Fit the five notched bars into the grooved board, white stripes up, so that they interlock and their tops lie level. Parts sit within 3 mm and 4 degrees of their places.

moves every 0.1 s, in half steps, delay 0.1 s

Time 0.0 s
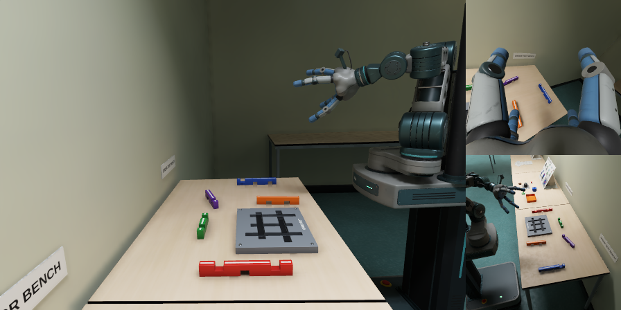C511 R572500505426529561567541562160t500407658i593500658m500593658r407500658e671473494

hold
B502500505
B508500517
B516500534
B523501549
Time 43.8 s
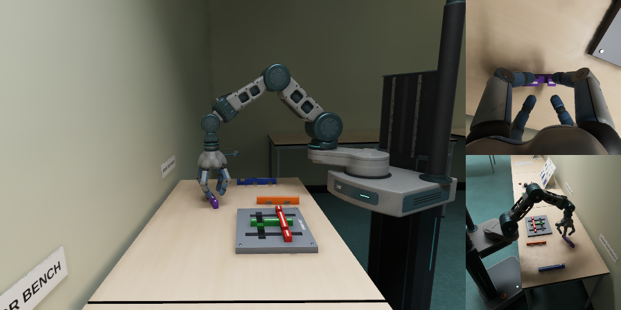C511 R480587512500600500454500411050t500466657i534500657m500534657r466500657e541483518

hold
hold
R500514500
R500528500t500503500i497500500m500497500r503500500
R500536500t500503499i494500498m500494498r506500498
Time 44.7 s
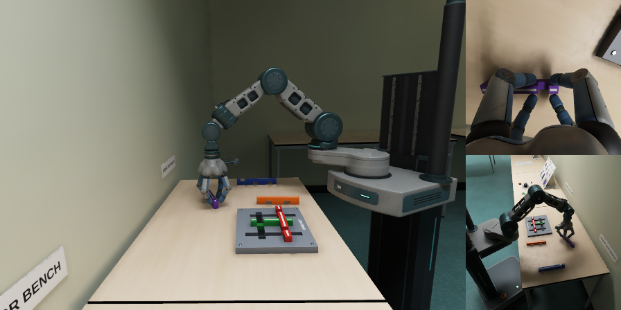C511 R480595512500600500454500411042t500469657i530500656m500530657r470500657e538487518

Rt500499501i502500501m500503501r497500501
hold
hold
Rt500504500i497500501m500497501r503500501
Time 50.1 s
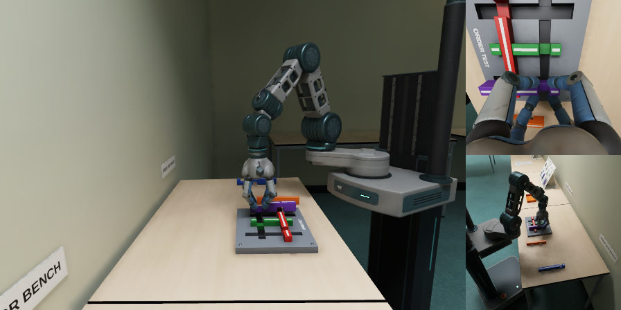C511 R521587475502600501432501573027t500477656i523500656m500523657r476500657e561469502

R500510500500500498500m498479489
R500510498m498479489
R500510500500500498500m498479489
R502510502m498479489
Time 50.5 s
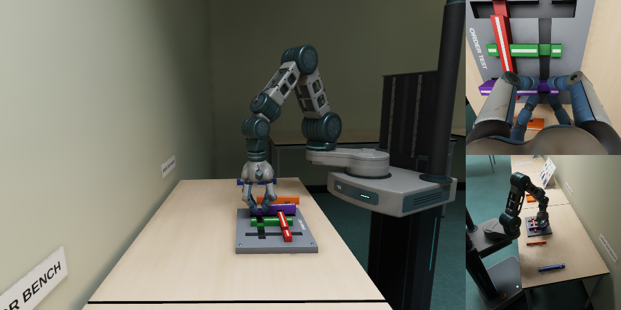C511 R521590475503600502432501573027t500477656i523500656m500523657r476500657e559471501

R500508500m498479489
R498506500m498479489
R498506500500500502500m498479490
R498506500500500504500m498479489
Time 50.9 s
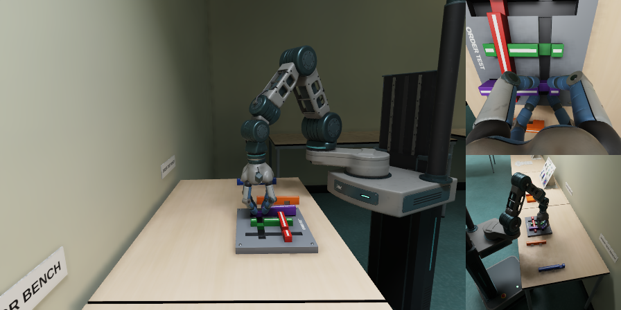C511 R521591475504600502432501573027t500477656i523500656m500523657r477500657e558472501

R500504500500500504500m498479489
R502504500500500504500m498479489
R502506500m498479489
R502508500m498479489
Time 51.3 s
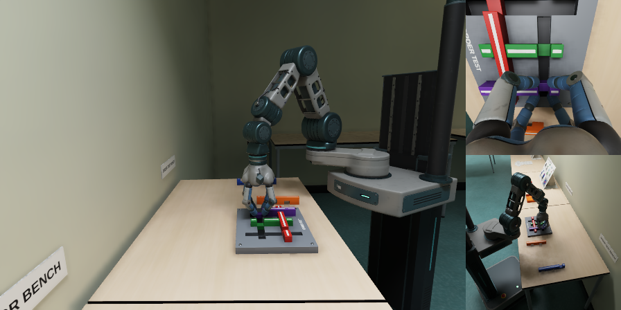C511 R521593475501600501432500573027t500477656i523500656m500523657r476500657e558472500

R500508500m498479489
R500506500m498479489
Rm498479489
Rm498479489
Rm498479489
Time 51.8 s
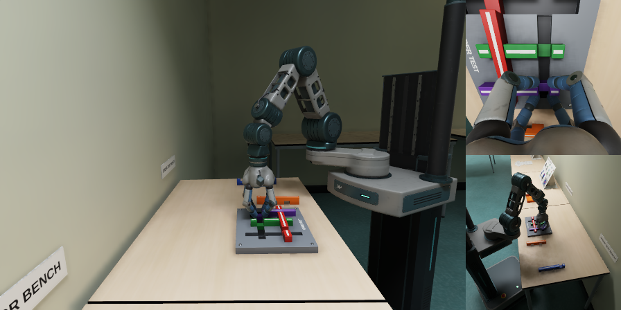C511 R521594475501600501432500573030t500476657i524500657m500525657r475500657e558472500

Ri482500492m498480490r521500489
R500502500t500506498i491500497m499490496r510500496
Rt500499500i501500500m500501500r499500500
Rt500498500i502500500m500502500r498500500
Rt500497500i503500500m500503500r497500500
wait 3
Rt500499500i502500500
R500488502t500495500i506500500m500504500r496500500
R500470502500498500500t500494500i507500500m500506500
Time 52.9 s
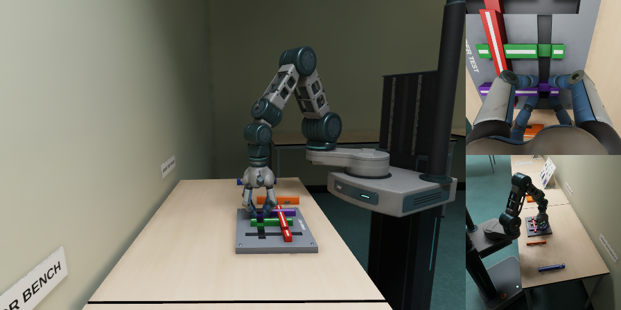C511 R521594475501600501432500573035t500473657i526500656m500527657r473500657e558472500

R499450512499492506500i504500500m500504500
R499432526499482512500t500497501i503500501m500503501r497500501
R498420552500472522500t500498501i503500501m500503501r496500500
R497420578502464534500i502500501r497500500
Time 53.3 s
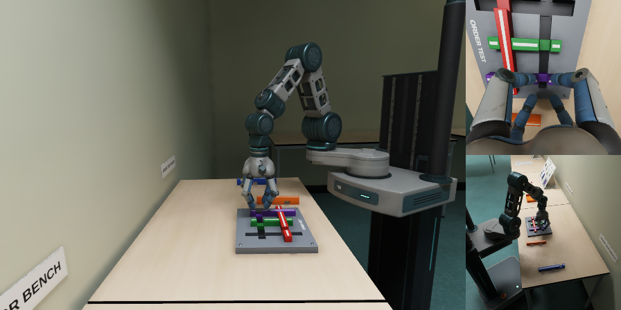C511 R521584478496600500427497569046t500467657i532500657m500532657r469500657e566468506

R495430600507458541500t500499500
R493446612517456542500m500501500
R493460618525454531500e585498572
R490470622530454517500e560502553
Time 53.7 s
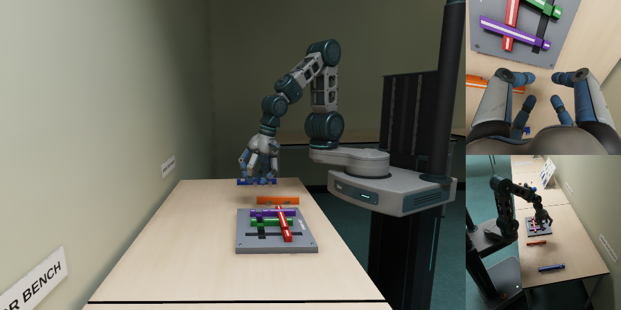C511 R519570495472596500416476548049t500466658i534500658m500534658r466500657e589463525

R490480624534454506500e539502533
R486490621536452498500e522502521
R488498625537452492500
R490506628533454490500
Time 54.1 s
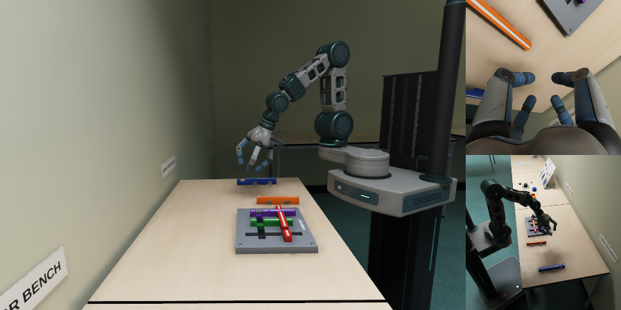C511 R516564524460591509409460504050t500466657i534500658m500535658r466500657e599464533

R488514623528454483500
R486524623519454472500
R484534623506454460500
R485544619495454455500
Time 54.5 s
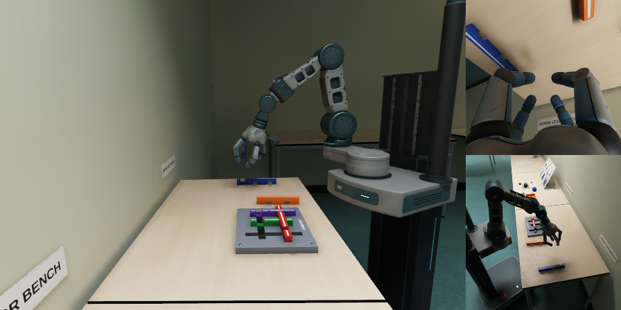C511 R514567551468594515410475465050t500466657i534500658m500535658r466500657e593465537

R486552605491460459500
R491558583489468469500
R494554558490476481500e440552552
R496546540493484489500e464542538
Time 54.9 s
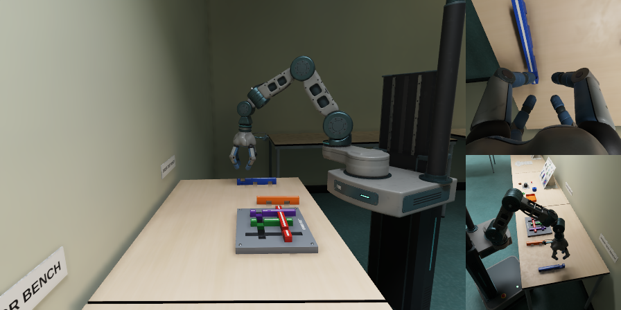C511 R512578573495600503420498440050t500466657i534500658m500535658r466500657e572475549

R497534524498490496500
R497524512500494498500
R498514504502496500500
R500506502
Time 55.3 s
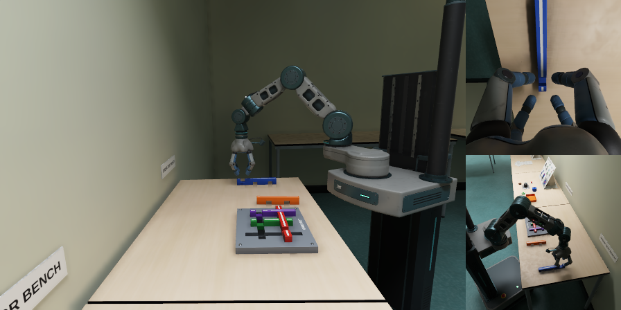C511 R511586579501600500426500433050t500466657i534500658m500535658r466500657e566482555

R500502500
R500500500
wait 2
R500502500
R500512500
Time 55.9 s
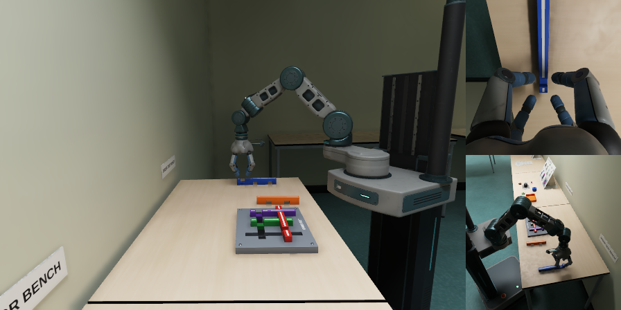C511 R511587579500600500426500432050t500466657i534500658m500535658r466500657e566482555

R500524500i499500500m500499500
R500534500t500504499i493500498m500493498r507500498
R500534500t500503500i497500500m500497500r503500500
R500524500t500506498i492500497m500491497r508500497
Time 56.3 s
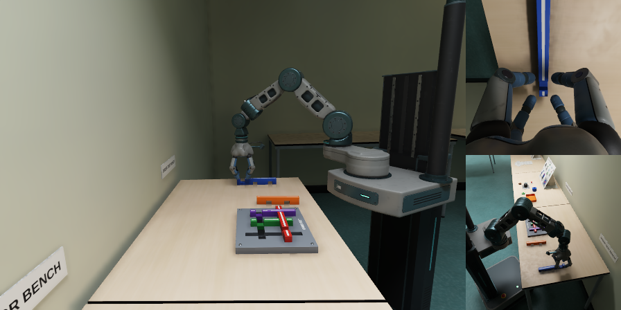C511 R511591580500600500426500432049t500466657i534500658m500534658r466500657e564484556

R500514500t500499500i501500500m500501500r499500500
Rt500499501i502500501m500502501r498500501
Rr497500502
hold
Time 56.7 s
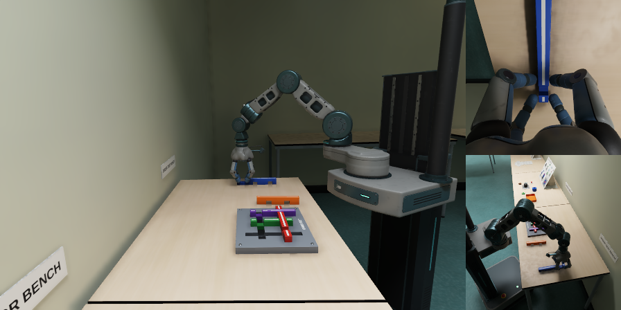C511 R511595580500600500426500432042t500469657i530500656m500530657r470500656e563485557

hold
Rt500506500i495500500m500495500r505500500
hold
R500502498t500506500i495500500m500494500r505500500
Rt500506500i495500500m500494500r505500500
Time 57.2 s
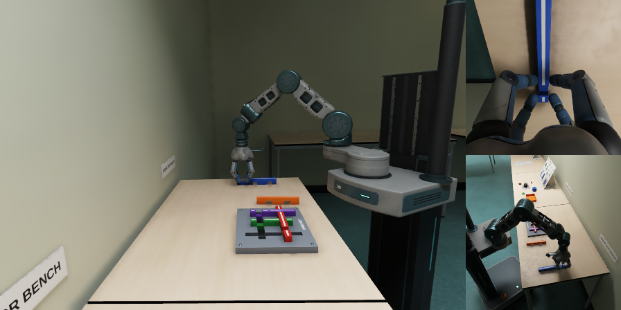C511 R511595580500600500426500432035t500473658i527500658m500528658r472500657e563485557

Rt500501500i495500500m500494500r505500500
Rt500504498i496500498m500496498r504500498
Rt500509495i488500494m500487493r512500494
Rt500515493i480500490m500480489r520500490
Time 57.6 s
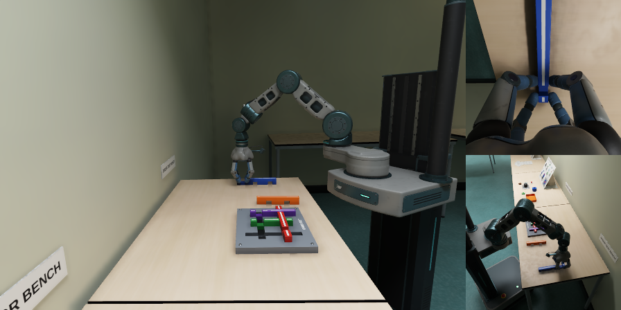C511 R511595579500600500426500432031t500475658i525500658m500525658r475500658e563485557

Rt500513494i481500491r518500491
Rt500510496i485500494m500485494r514500494
Ri486500493
hold
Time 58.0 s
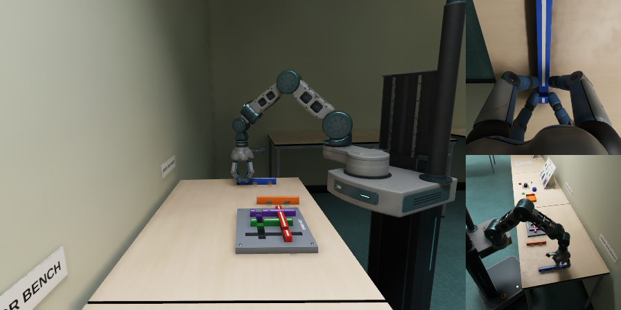C511 R511596579500600500426500432028t500477657i524500657m500524657r477500657e563485557

Ri485500493m500485493
R500500500
R500498500
R500480500
R500458498500498500500
R502436482504492504500
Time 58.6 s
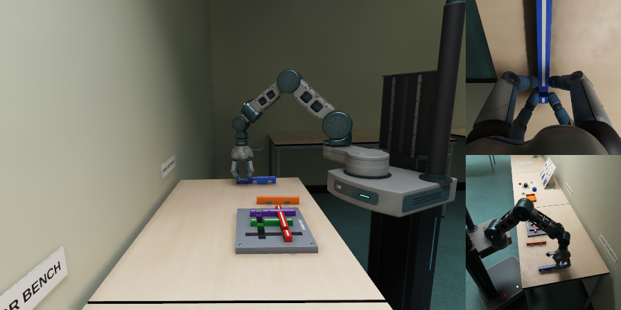C511 R511593579500600500426500432028t500477657i524500657m500524657r476500657e563485556

R502424462509484511500
R506420430516476522500t500511495i483500492m500483492r516500492
R509424404523470531500t500513494i481500490m500481490r518500491
R513438387526466535500t500514494i479500489m500478489r520500490
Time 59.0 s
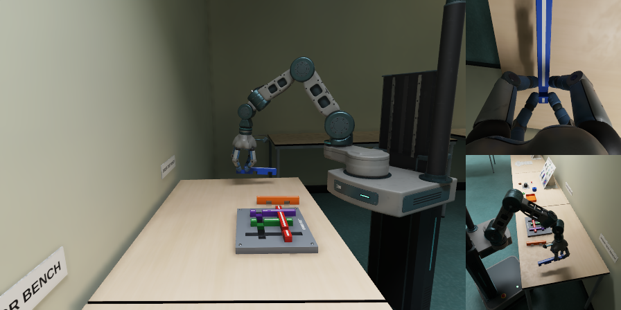C511 R511577569487599508436498423028t500477657i524500657m500524657r477500657e574474548

R512452379524464535500m500479489
R510464376515462524500
R510472374509460509500
R508480372506458501500
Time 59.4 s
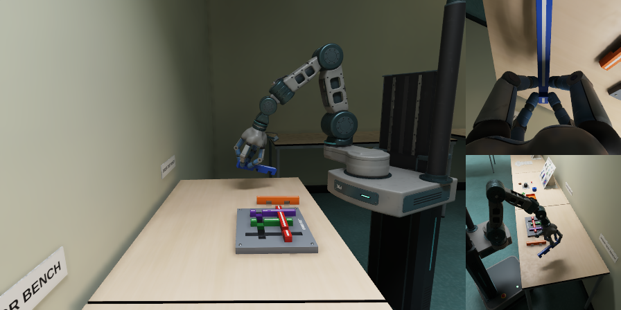C511 R513567543462591515460499408027t500477657i524500657m500523657r477500657e594465536

R506484372506456497500
R506490372504456496500
R506496372504456496500
R506500372504454496500
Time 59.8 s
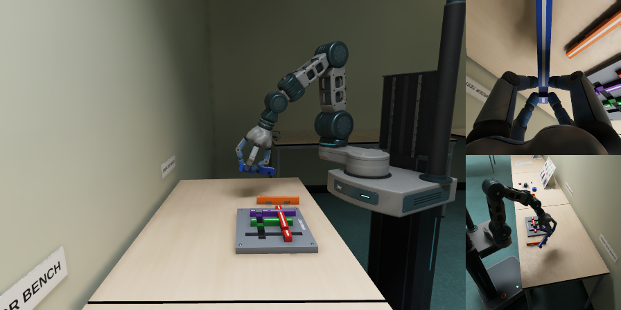C511 R515564516459591507491504400027t500477657i524500657m500523657r477500657e597464532

R509504370504454498500
R508510372502456498500
R506514372502456496500e465510456
R504518374503458488500
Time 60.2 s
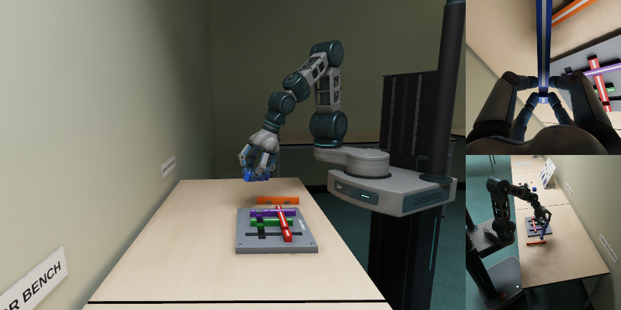C511 R517566488460592496525507403027t500477657i524500657m500523657r477500657e590464526

R508524376507460477500
R502534373510462465500
R501542379513464459500
R501546398512470463500
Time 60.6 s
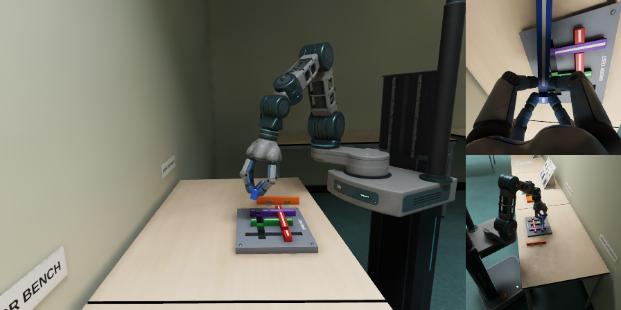C511 R518572461481598493553505415027t500477657i524500657m500523657r477500657e577468511

R501548418511476473500
R501544442508484483500
R500536460503490490500
R500526478500494496500
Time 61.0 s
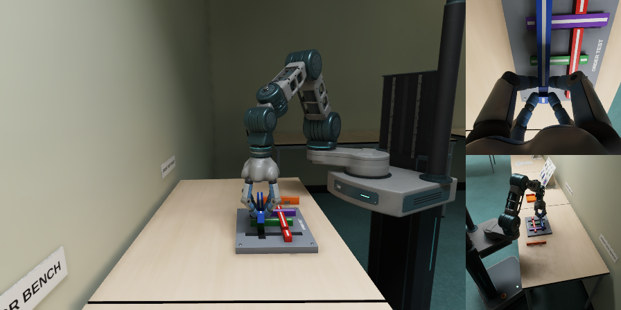C511 R519582445500600500566500425027t500477657i524500657m500523657r477500657e561476491

R501518488500496500500
R501510494
hold
R500500500
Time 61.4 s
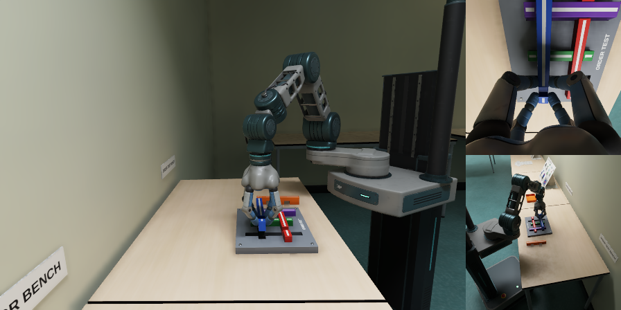C511 R519585442501600500568500426027t500477657i524500657m500523657r477500657e558479487

hold
R500500500500498502500
hold
R500500500500500500500
hold
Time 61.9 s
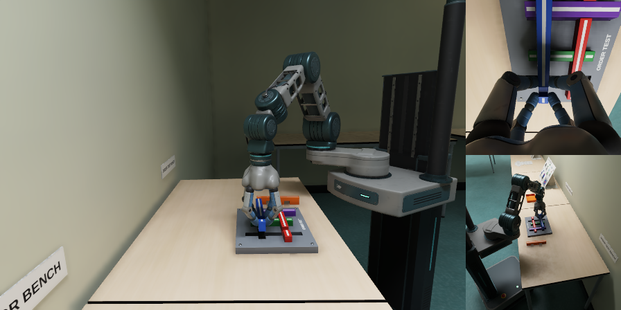C511 R519585442500600500568500427027t500477657i524500657m500523657r477500657e558479487

hold
R500502502502500500500
R500508502504498500500
R500512502
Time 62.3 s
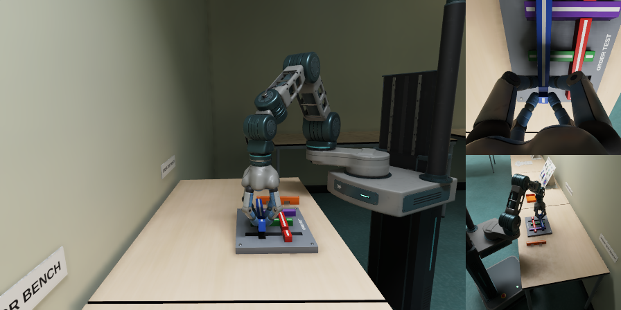C511 R519586443500600500568500427027t500477657i524500657m500523657r477500657e558479487

R500512500502500500500
R502510500504500500500
R500510500
R500510500
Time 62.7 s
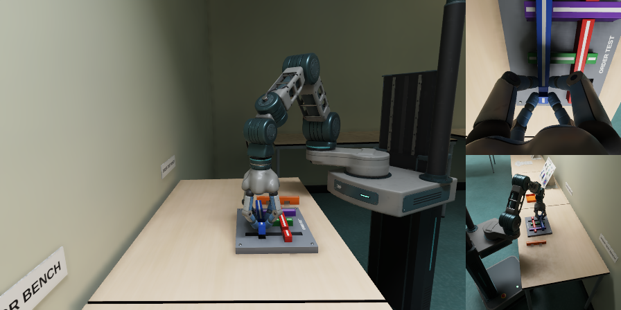C511 R519588443500600502569502427027t500477657i524500657m500523657r477500657e557480485

R500510502502500500500
R500510500
R500510500
R500508500
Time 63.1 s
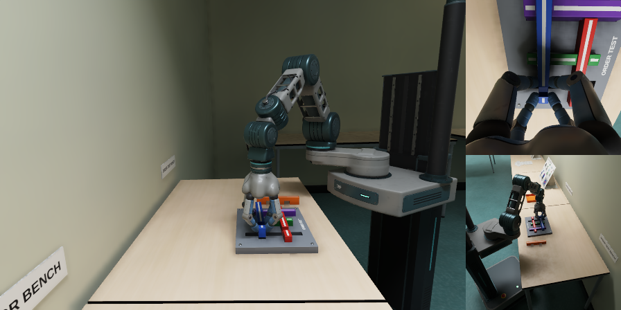C511 R519590443500600504569503427027t500477657i524500657m500523657r477500657e556481484

R500506498498500500500
hold
R500504500496500502500
R500504500
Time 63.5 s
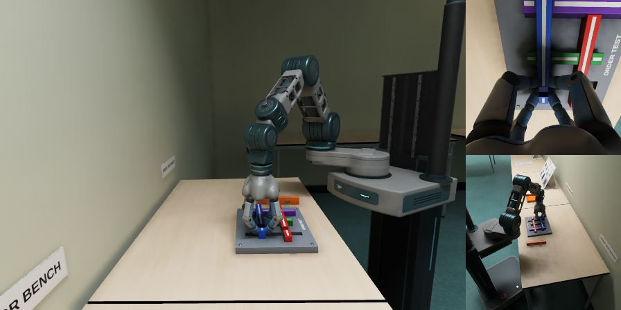C511 R519592442500600503569502427027t500477657i524500656m500523657r477500657e556482483

R500506502498500500500
R500508500498500500500
R500508500i479499489m501479489r520499489
R502506500
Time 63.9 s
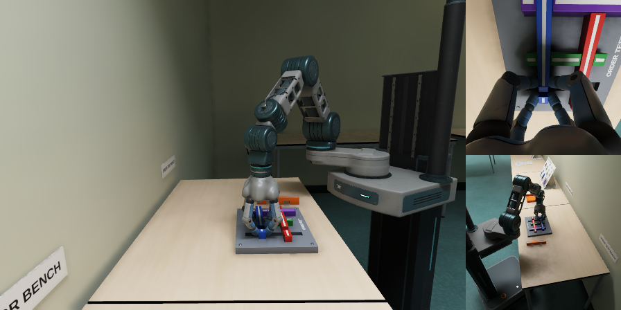C511 R519593443499600501569501427027t500477657i524500656m500523657r477500657e556482484

R500504500
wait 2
Rt500507497i488499495m501488495r512499495
Rt500501500i499500500m500499500r501500500
Rt500498500i502500500m500502500r498500500
Rt500496500i504500500m500504500r496500500
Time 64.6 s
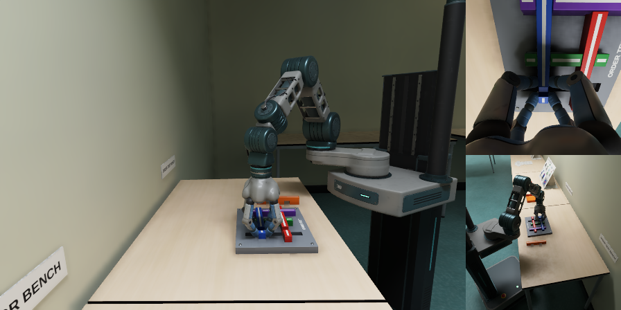C511 R519594443499600501569501427029t500476657i525500657m500524657r476500657e556482484

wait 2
Rm500501500
Ri499500500r501500500
R500496500t500497500i502500500m500505500r498500500
R500486500t500496500i503500500m500506500r497500500
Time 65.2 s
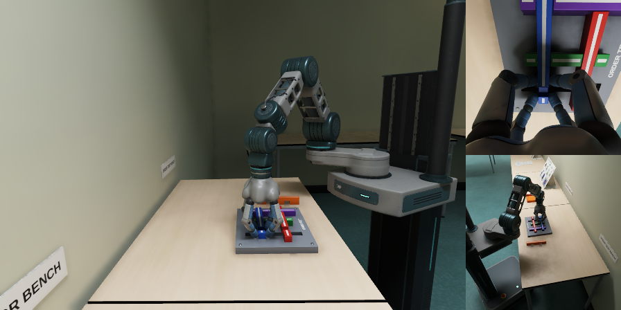C511 R519594443499600501569501427035t500472657i528500657m500527657r472500657e556482484

R502472500m500504500r496500500
R502460500
R500458500t500489500i512500500m500510500r488500500
R498462500t500478501i523500501m500522501r477500501
